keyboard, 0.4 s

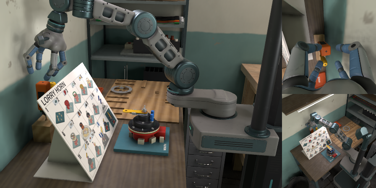R -354 311 1019, -35 94 -1, -58 -20 79, 66, tips 0 -43 157, 42 0 157, 0 42 157, -42 0 157. Base. Camera 582, 1 36 93, 100 -2 0

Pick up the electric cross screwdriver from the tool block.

> a2 f43 z2
